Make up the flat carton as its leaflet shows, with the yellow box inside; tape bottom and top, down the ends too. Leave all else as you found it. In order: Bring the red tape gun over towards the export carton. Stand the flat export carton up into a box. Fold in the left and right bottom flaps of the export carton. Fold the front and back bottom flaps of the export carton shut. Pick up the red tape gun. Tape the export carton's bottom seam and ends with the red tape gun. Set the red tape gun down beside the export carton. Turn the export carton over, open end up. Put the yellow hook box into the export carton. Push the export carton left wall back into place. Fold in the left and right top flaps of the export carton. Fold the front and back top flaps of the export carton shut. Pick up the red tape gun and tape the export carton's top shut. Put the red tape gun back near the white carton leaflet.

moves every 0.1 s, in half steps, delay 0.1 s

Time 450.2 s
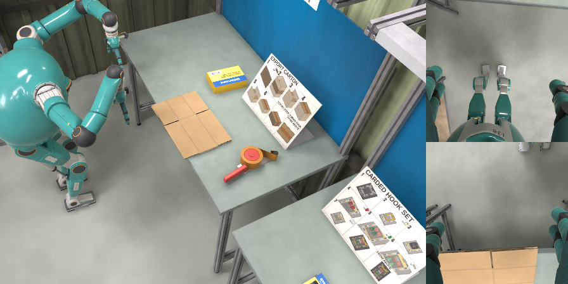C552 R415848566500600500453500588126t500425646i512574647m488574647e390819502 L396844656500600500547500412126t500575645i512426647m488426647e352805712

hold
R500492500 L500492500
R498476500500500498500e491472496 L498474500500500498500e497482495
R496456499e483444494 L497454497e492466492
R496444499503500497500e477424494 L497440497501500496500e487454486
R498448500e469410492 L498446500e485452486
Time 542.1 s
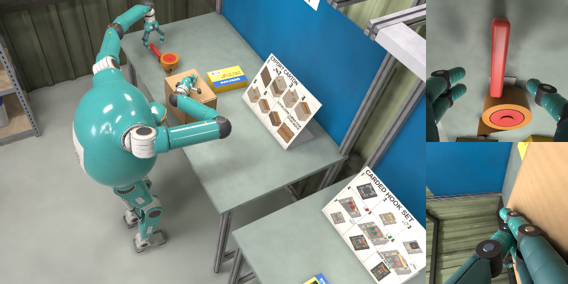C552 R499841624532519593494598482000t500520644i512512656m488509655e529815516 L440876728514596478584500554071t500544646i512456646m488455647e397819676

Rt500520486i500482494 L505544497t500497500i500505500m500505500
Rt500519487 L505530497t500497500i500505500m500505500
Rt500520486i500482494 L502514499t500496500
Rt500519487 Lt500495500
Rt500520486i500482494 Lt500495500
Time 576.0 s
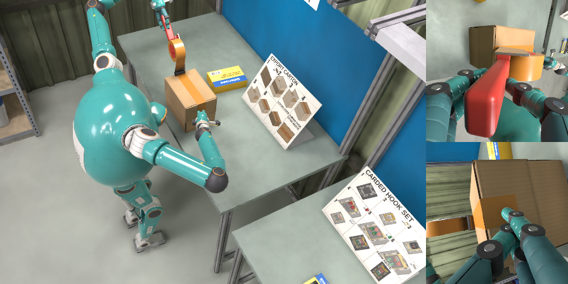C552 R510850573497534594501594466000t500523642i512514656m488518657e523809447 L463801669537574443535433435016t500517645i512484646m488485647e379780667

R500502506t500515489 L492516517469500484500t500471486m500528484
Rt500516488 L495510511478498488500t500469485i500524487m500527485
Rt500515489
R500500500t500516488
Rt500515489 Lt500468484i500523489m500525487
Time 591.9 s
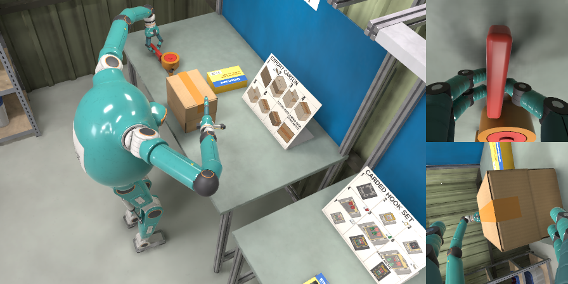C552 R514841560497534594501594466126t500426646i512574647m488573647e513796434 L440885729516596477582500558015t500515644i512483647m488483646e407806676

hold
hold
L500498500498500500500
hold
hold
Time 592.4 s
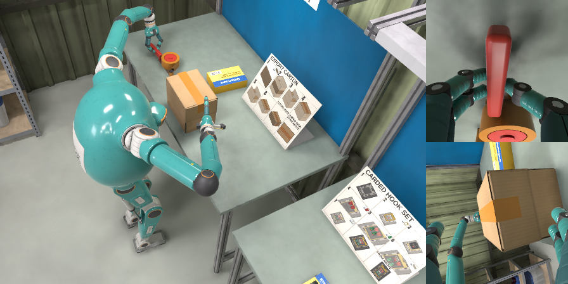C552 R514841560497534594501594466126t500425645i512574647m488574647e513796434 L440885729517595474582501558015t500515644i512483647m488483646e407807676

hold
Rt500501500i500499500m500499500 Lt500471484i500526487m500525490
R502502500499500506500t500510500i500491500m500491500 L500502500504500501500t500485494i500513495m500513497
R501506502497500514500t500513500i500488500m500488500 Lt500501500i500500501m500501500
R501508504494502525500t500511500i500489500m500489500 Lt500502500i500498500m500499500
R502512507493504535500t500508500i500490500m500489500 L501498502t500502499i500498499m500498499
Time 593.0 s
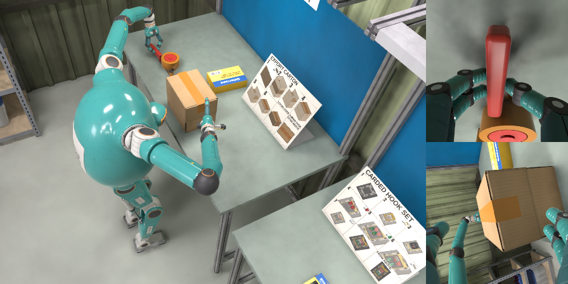C552 R514842560494535593494593464110t500436646i512563647m488563647e514794436 L440885729517595475582501558019t500517645i512481648m488482647e406806676

R504514507492504539500t500506500i500489500m500489500 L501488504505498503500t500503499i500497499m500497499
R502516507490504541500t500506500i500490500m500489500 L499474506507498504500t500509500i500491499m500491499
R502514507489504543500t500506500i500490500m500490500 L492450508504502499500t500518502i500484500m500481500
R502514509491504543500t500507500i500496500m500496500 L493436504504508493500t500524501i500478500m500477500
R502514509492504541500t500508500i500496500m500496500 L504438484507520479500t500519501i500482500
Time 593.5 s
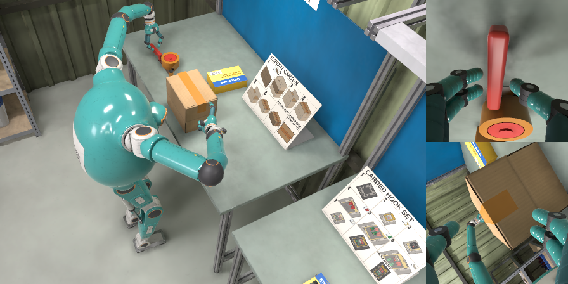C552 R515846562485539591461582459087t500445646i512550647m488549647e517789442 L439879730516596479582499558038t500527645i512472647m488472646e404801676

R502514507490504539500t500501500m500497500 L512448460511532466500m500491500
R502514507490504539500t500498500i500500499m500499500 L524454438513544454500
R502514509492504539500t500503500i500498500 L534460420518554443500
R502516509492504539500t500507500i500495500m500495500e517494533 L539464409520560437500
R502516509490506541500t500521498i500485499m500485498 L540464407520562435500
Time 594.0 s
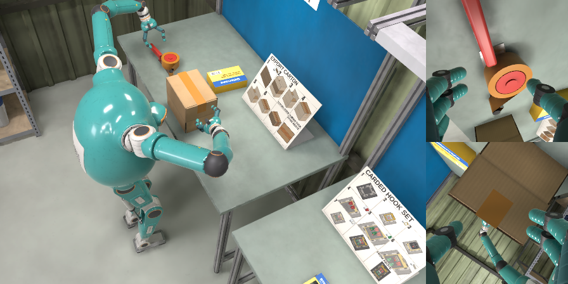C552 R515850564472537589430555455078t500451646i512546647m488545647e523786452 L446863715546586480588457520074t500546646i512455647m488455646e376788669

R504514509489506543500t500500499i500499500m500500499 L541466409521562433500
R504516509491504543500t500496500i500505500 L541470411521564431500
R502516509492504541500 L540478413521564433500
R502516509492504541500t500497500 L540490415521562433500
R502516509492504541500i500501500m500502501 L544502414521564431500
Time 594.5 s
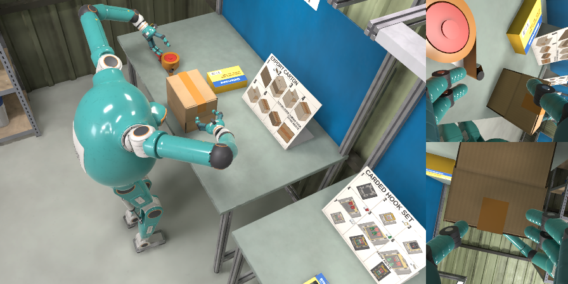C552 R516854566463533587414522455072t500455646i512544647m488543646e526787458 L457855692572558460548418468074t500546646i512455647m488455646e370787666

R502516507490504541500 L547514411521566431500
R502512507492504533500 L541516428518552443500e569524527
R501508504497502520500 L526510455511532464500
R500506502499502512500 L513504472508522477500
R498504501498502510500e505500514 L508506475506518483500
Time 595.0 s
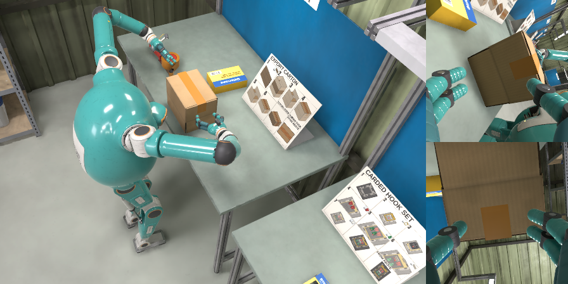C552 R516857568456526586410490457075t500454645i512545647m488545647e529791465 L467856672568528432480418446074t500546646i512455647m488455646e384793673

R500504502498500510500 L512506478506516483500
R501504504498500510500 L514506479506516483500
R501504502498502510500 L514504477506516483500e515520506
R500504502497502512500 L513504474506516483500e502536507
R500504502497500512500 L513506474506518483500e493546504
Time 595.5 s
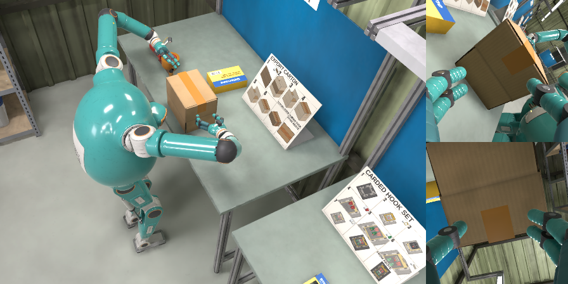C552 R516858569455523586411480459075t500454645i512545647m488545647e530791468 L471857664559521422456428447074t500546646i512455647m488455646e390799675

R500506502497500512500 L513506474506518483500e495554505
R501504502497502512500 L514502475505518481500e497554503
R501504502499502512500 L516504475505518479500e501556502
R501506502499502512500 L517506473507518479500e506556501
R501502502497502512500 L517500473507518479500e507552498
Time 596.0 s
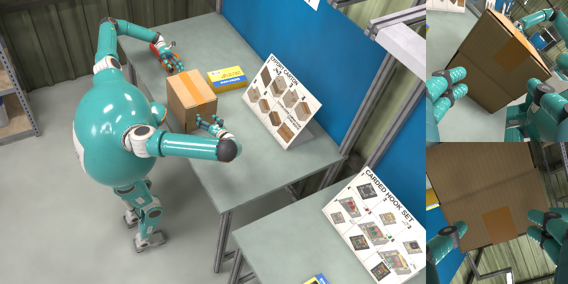C552 R516860569453519586414468460075t500454645i512545647m488545647e531794470 L474859657548516414435440453074t500546646i512455647m488455646e390814676

R500502502497500512500 L517502473507520479500e513556497
R501508502497500514500 L517506471508522477500e520564495
R501510502497502514500 L517508473507518481500e522558495
L510500486503510488500e510528494
Le504510499
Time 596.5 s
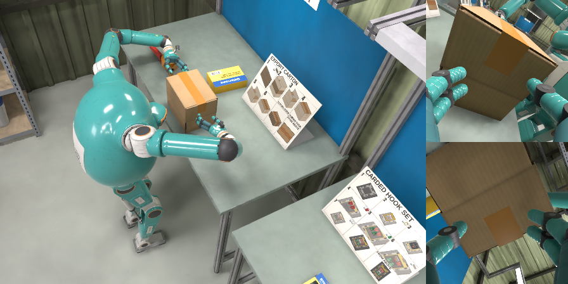C552 R516860570452516586418458462075t500454645i512545647m488545647e532795472 L479860650535515407418457462074t500546646i512455647m488455646e394828674

hold
hold
R498498510 L504498493
R491498518 L509498482e497510497
R485500527 L512500470e495518495
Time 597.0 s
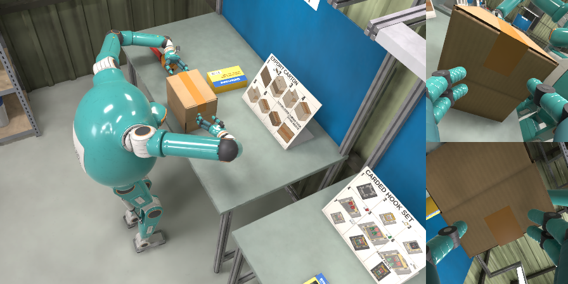C552 R516860571452516586417458462075t500454645i512545647m488545647e532795472 L479860649535514407417458463074t500546646i512455647m488455646e394828674

R484498531 L513500464e495520495
R487498528 L514500470e497518495
R489500520 L512500478e499516496
R492500515 L508498485e499512496
R495500511m500497500 L503502486i500502500e499514496
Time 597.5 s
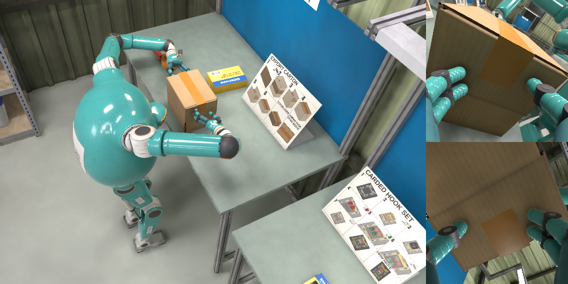C552 R512860577452516586418458462076t500454645i512545647m488548647e533796476 L482860642535514407418458462075t500546646i512453646m488455646e393832673

Rm500495500 Li500504500
Rm500494500 Li500504501
Rm500494501 Li500504501
Rm500493501 Li500505501
L501500488
R496490509497502505500t500501501m500492502 L503494488499502504500i500506501
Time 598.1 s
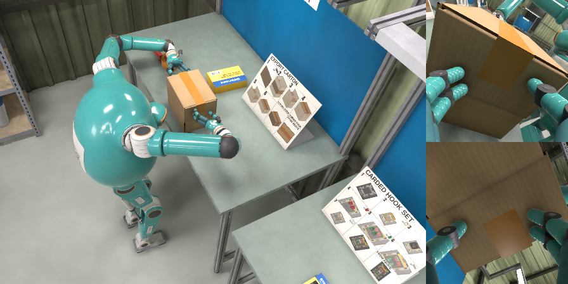C552 R512860578452516586418458462077t500453645i512545647m488549646e533797476 L482860641536514408418458462076t500547645i512452646m488455646e392834673

R496480509496502509500m500491502 L502484490496502509500e500504498
R495470511494502515500i500499500m500494501 L503472488490500514500i500506502e500506498
R497464512490502522500t500505500i500496500 L503464488487500519500t500499500i500507502e500496500
R498460510488502532500t500510499i500493499m500492500 L503458488481500528500e501484504
R500460510484502539500t500513499i500491499m500489500 L503458488477498535500
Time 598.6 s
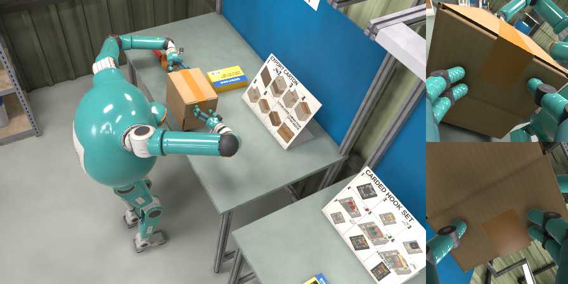C552 R513853578450513586425445465075t500453646i512543647m488548646e532791477 L482854641536512407425444464076t500547645i512453647m488455646e392832673

R498470510482502547500t500511499i500495500m500489500 L503468488473496541500i500508500
R497476512481504553500t500504500i500500501m500493501e501502502 L503474488470496546500
R498488510477506558500t500499501i500504501m500496501 L503488488466496553500
R498498510474506562500t500497501i500504500m500497501 L503496488465494557500t500498500
R496512509472506563500t500496501i500504500m500498501 L501510488467492560500i500508500
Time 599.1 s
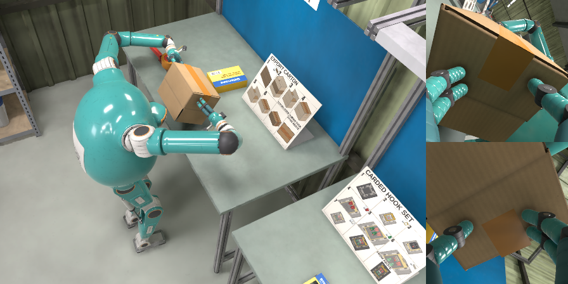C552 R514847578450505586454414478063t500461645i512539647m488544646e532791477 L483848641538504408455413478076t500547645i512454647m488455646e391829674

R494526509472506565500t500496500i500503500m500500501e506530508 L501522488467492560500i500508501
R494538509470508565500 L503536488466492562500t500497501i500508501
R496546507468508562500t500497500i500502500 L503544486468492562500i500508501
R496554507468508562500t500496500e505542512 L503552488468492562500t500497501e504500501
R496554509466508562500i500502500m500502500e503540511 L502554490470490563500t500496500
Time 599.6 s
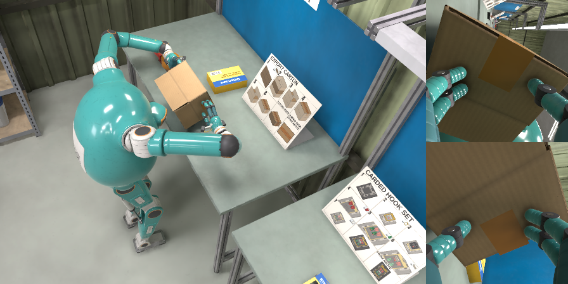C552 R514857578456500590517402508067t500458645i512542646m488542646e534801479 L482856641547501412517402508075t500547646i512455647m488455646e389827674

R498534510465508559500e501516511 L504534491474490564500
R498512510463510559500e500498498 L504512491478488565500t500497500
R496500509461512558500i500504501 L502500492483486568500i500502500
R496494507457512557500e495468495 L502496490489484571500i500496500m500502501
R498492510452512554500e493458496 L502494490498484576500i500494500
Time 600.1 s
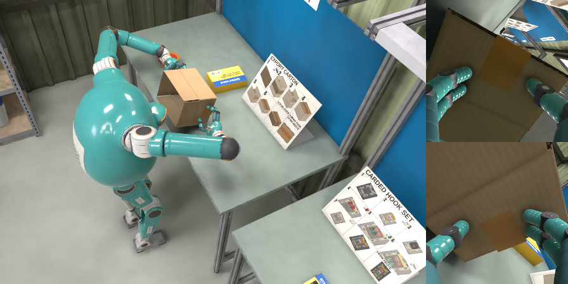C552 R515864579462507592563429531069t500456645i512540645m488544646e534801478 L483863641553511416563429531071t500545645i512461647m488453646e387821675

R497498512448514553500e493458502 L502498490504486577500m500503501
R497508512446512553500e495454521 L505506489507492578500i500497499
R497514512446508551500e497454536 L509512490507498578500t500499500
R499522512447504549500e497464553 L509524490508502576500
R501532515447500549500e500474568 L509536488508508574500t500499501i500499500m500502500
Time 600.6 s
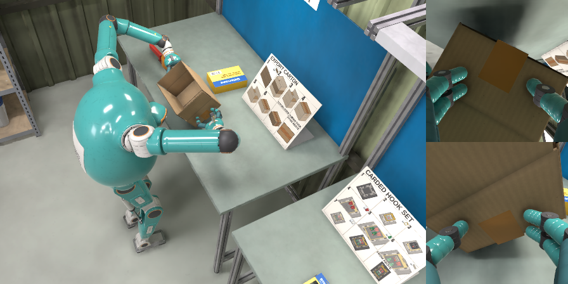C552 R516865579463532587589486543070t500456645i512540645m488544646e532790479 L483865642542549423590486541074t500546645i512456647m488454647e391806675

R501538515450498545500e497484586 L511540488506512567500
R499550512453496540500e496498598 L509548488503514563500
R497542514466496529500 L509540488503512544500
R495534511479498519500 L505534489502510525500t500497500
R495524505 L502524492499506512500
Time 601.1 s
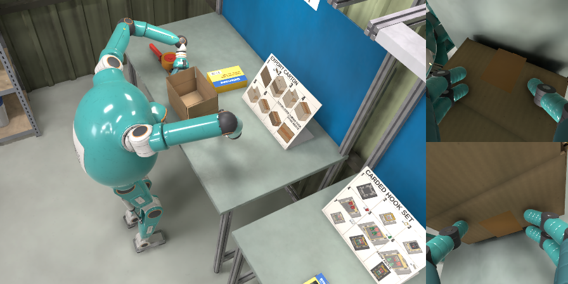C552 R517877579447550569584537539070t500455645i512541646m488544646e531787499 L483876642503567425585538537075t500547646i512455647m488456647e412810676

R499514498497500503500 L498516500t500497500
R508504485 L490506516m500500501
R515496471500500498500 L482494533499502498500m500499500
R521474466513498489500t500499500i500502500m500501500e502488441 L481470536500500492500t500501500
R521450466527496476500e502484410 L482448531499498485500
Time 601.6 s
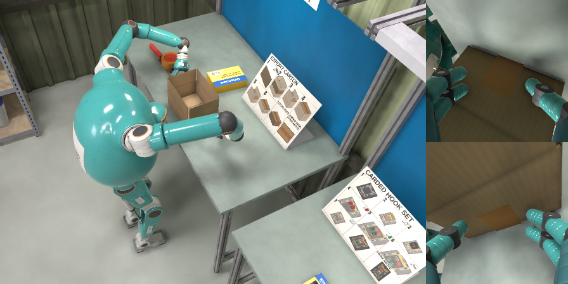C552 R518880576445550566583542538072t500455645i512544647m488544646e532789499 L481879645498566425584542534072t500545646i512455647m488456647e415812675

R518424467545496462500i500501500e494484381 L484422523498498477500
R514408468558494450500e485498360 L485406517498496468500
R512398468563492446500e474508362 L490394516498494467500
R513398466563492446500 L492396515496494466500
R514398466563492446500 L492396515496496466500
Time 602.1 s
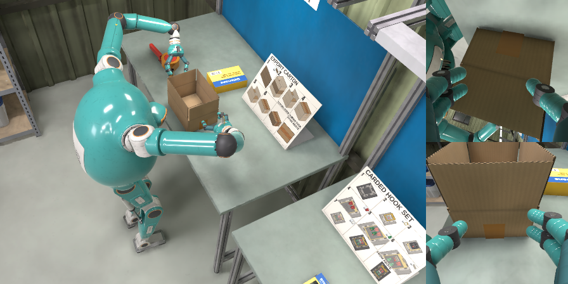C552 R523855567459533585585482549074t500454645i512545647m488545646e527788461 L477854652518563425591519538074t500545646i512455647m488455647e396799675

R516402469560492449500 L492400515496496468500
R512418476551492459500 L493418513497496472500
R508442483538494470500 L494442509497496481500
R504470493520498484500 L497470505499498489500
hold
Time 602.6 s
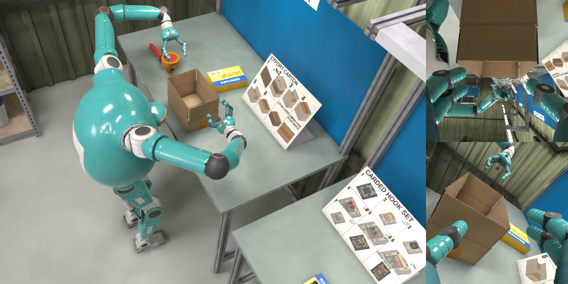C552 R527834560462509592566433534074t500454645i512545647m488545646e522791449 L476833655535555424591498541074t500545646i512455647m488455647e386793673

hold
hold
R500500500
R500500500500500500500
R503500503500502498500
R508498508501504496500 L500500500
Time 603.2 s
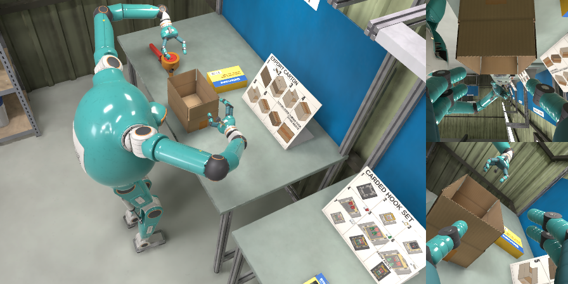C552 R527833560462507592565431532074t500454645i512545647m488545646e522791448 L476832655536554424591496541074t500545646i512455647m488455647e385792673

R517494516502508492500
R525490525505514487500
R534488531504518483500
R543488533503522478500e506500510
R551486537504526476500e506500510
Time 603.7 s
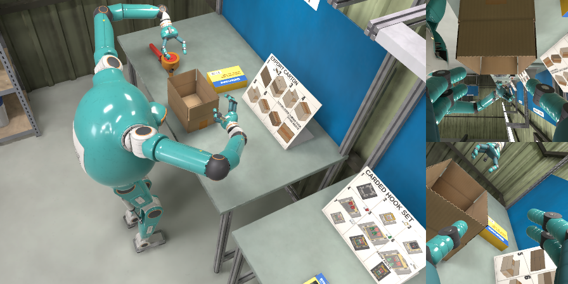C552 R534831567474508596560423522074t500454645i512545647m488545646e523792449 L476832655536555424591496541074t500545646i512455647m488455647e385792673

R554484538500528473500
R557484537497530472500
R558488533493530471500
R557492528486530472500e508512510
R553496526482528473500e508508510
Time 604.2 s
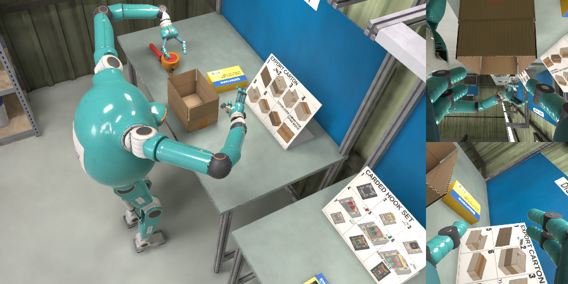C552 R550827577503514599542410511074t500454645i512545647m488545646e525794452 L476832655536555424591496541074t500545646i512455647m488455647e385792673

R545502519476524473500
R534508511471518476500e508518510
R522512503466512479500e508518510
R506516500463504485500e508518510
R491518494460494486500e508518510
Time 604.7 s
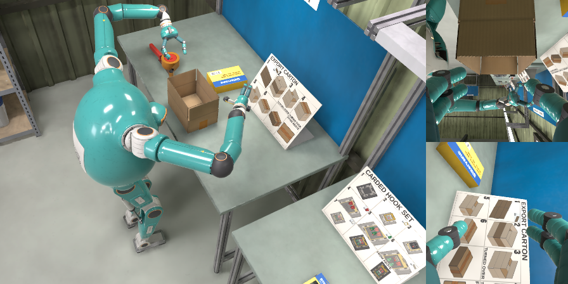C552 R559830580524539589523409534074t500454645i512545647m488545646e527798456 L476832655536555424591496541074t500545646i512455647m488455647e385792673

R476518488460486488500e506518510
R463520483459478492500e506518510
R451514480462470495500e505514512
R444512476466464498500e506516510
R439506472470460497500e504514509
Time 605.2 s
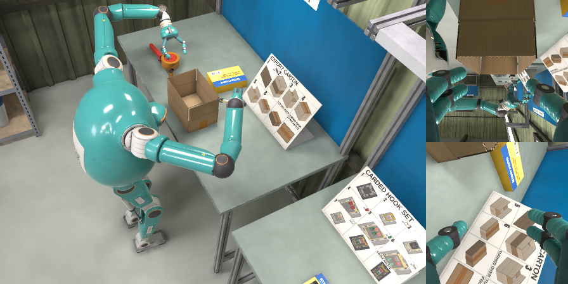C552 R550835575512565575507424564074t500454645i512545647m488545646e528802458 L476832655536555424591496541074t500545646i512455647m488455647e385792673

R437502470474458498500e504514509
R440496467477458501500e504514507
R445494466481458501500e504514507
R450492469487460501500e502512507
R458490471489466501500e501508504
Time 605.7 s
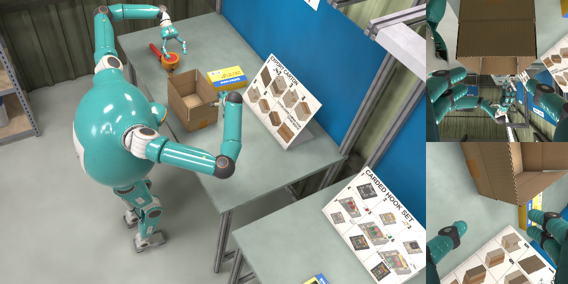C552 R532834565484580558475440575074t500454645i512545647m488545646e529806460 L476832655536554424591496541074t500545646i512455647m488455647e385792673

R467492475491472502500e503508505
R476494482496478501500e501506504
R483496487498484501500e501504502
R492496492e501500502
hold
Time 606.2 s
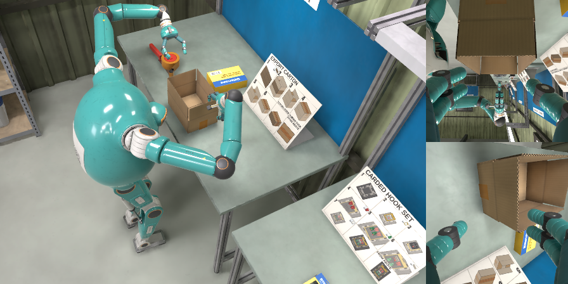C552 R525833560473582551462442572074t500454645i512545647m488545646e530808460 L476833655536555424591497541074t500545646i512455647m488455647e386792673

R500498500
hold
hold
L514500503500492506500t500508500i500493500m500493500
L531500510503480513500t500516500i500485500m500485500
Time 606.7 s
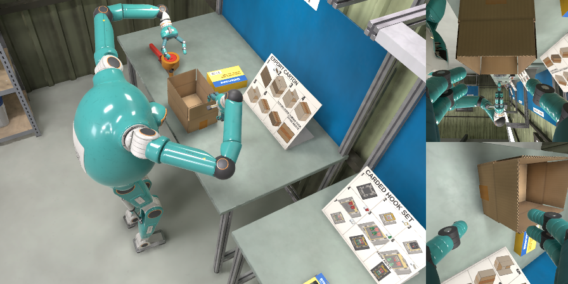C552 R525832560473582551462442572074t500454645i512545647m488545646e530808460 L476832655536555425591497542074t500546646i512455647m488455647e385792673

L553498517507464520500t500523500i500479500m500478500
L572498524512452528500t500525498i500475498m500475498
L584500525513444532500t500525493i500474493m500474493
R500500500500498500500 L589502524514440534500t500517493m500483493e557488504
L587506522512440534500i500491495
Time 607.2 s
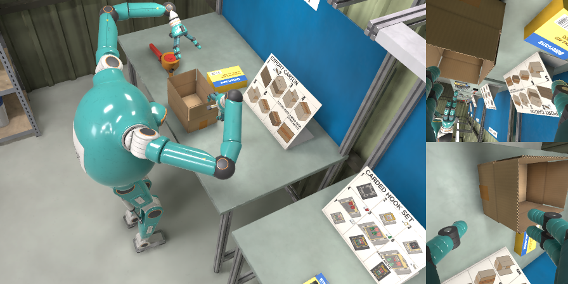C552 R525832560473582551461443572074t500454645i512545647m488545646e530808460 L497833662548573451561513578126t500583641i512418642m488418642e396791674

R500500500500500500500 L586512519513442532500
L581530514511446530500t500501499
L579544507512452528500
L577554505512456528500
L576560502510456525500
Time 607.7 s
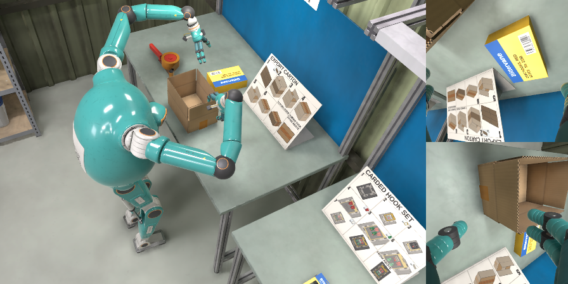C552 R525832560473582551461443572074t500454645i512545647m488545646e530808460 L519842666541589481514514598126t500586639i512415640m488415640e421791672

L576562502510456525500
L575564504510456525500
L571564503511458523500
L565560504509462523500
L549544502506472516500
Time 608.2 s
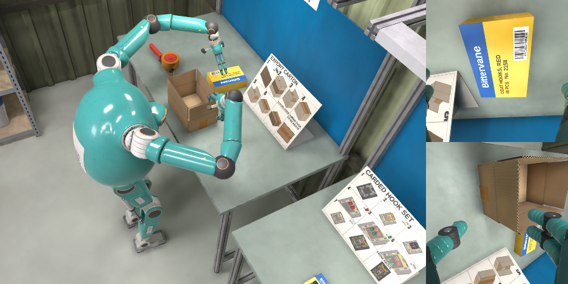C552 R525833560473582551461443572074t500454645i512545647m488545646e530808460 L539859668522597502472504596126t500586639i512415640m488415640e451796658

L533528500506482510500
L515514499503490505500
R500500500 L504506499
hold
hold
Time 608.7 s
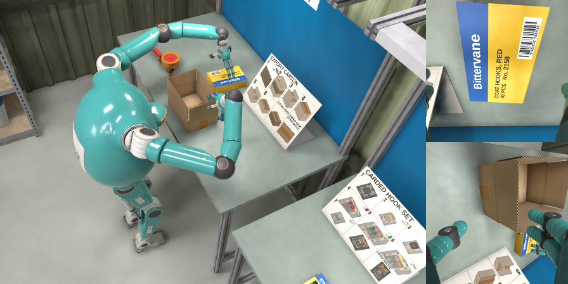C552 R525832560473582551461443572074t500454645i512545647m488545646e530808460 L543863668517598506464501593126t500586639i512415640m488415640e459799652

hold
hold
L501514502
L503530505
L507544506
L510548509
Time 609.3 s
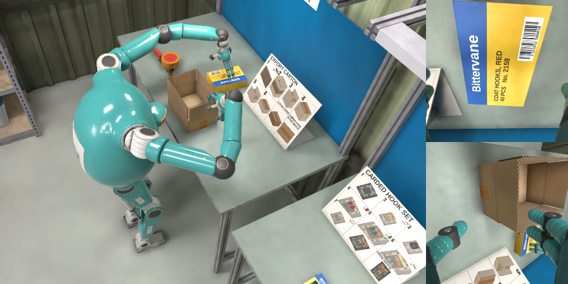C552 R525833560473582551461443572074t500454645i512545647m488545646e530808460 L543866668517598506464501593126t500586639i512415640m488415640e460801651

L511550507
L511548505
L509542504
L506538501
L506530501
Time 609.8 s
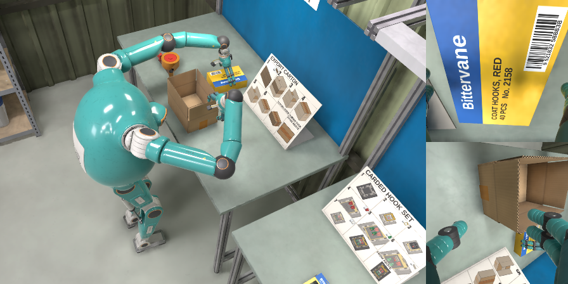C552 R525833560473582551461443572074t500454645i512545647m488545646e530808460 L546880670517598506464501593126t500586639i512415640m488415640e465811646

L504524501
L502514500
hold
hold
hold
Lt500490506i500508505m500508505
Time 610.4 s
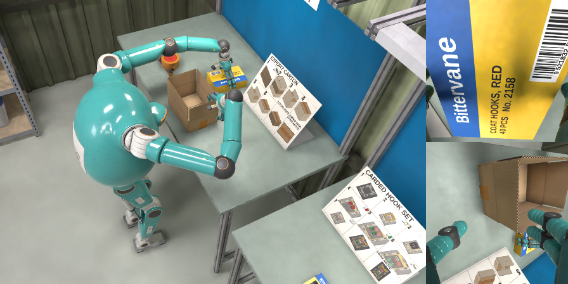C552 R525832560473582551461443572074t500454645i512545647m488545646e530808460 L547884671517598506464501593126t500586639i512415640m488415640e466814644

Lt500486507i500512507m500512507
Lt500487505i500512505m500512505
Lt500491502i500512503m500512503
Lt500505498i500499500m500504501
Lt500493503i500507503m500507503
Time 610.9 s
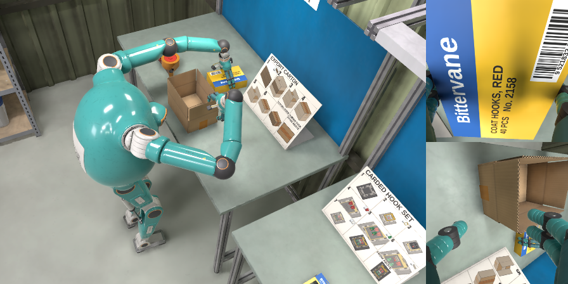C552 R525833560473582551461442572074t500454645i512545647m488545646e530808460 L547884670517598506464501593126t500574644i512427645m488428646e466814644

Lt500476507i500519506m500517506
Lt500461507i500530507m500527506
Lm500528506
Lt500459506i500533505m500534504
Lt500460505
hold
L500502500500502500500
hold
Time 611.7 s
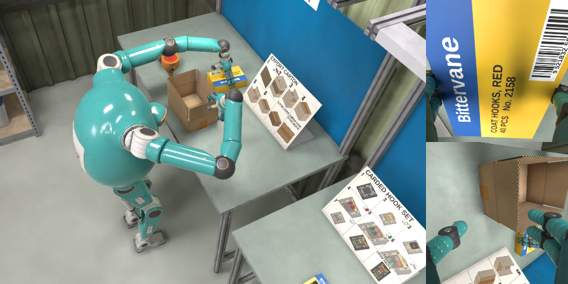C552 R525833560473582551461442572074t500454645i512545647m488545646e530808460 L547884670517598506464500593122t500570646i512431647m488431647e466814644

hold
L498494500500500500500
L499482498
L499460498
L495438497
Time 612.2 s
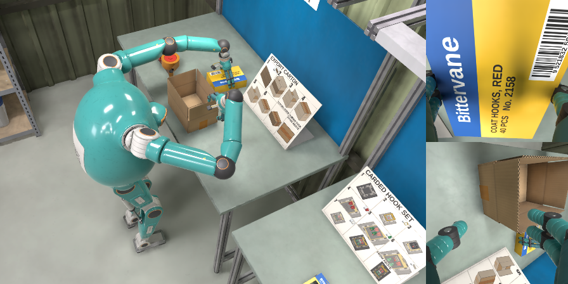C552 R525833560473582551462443572074t500454645i512545647m488545646e530808460 L546883670517598506464500593122t500570646i512431647m488431647e466813645

L491420494
L487410493
L487404495
L485402494
L484402490498504500500
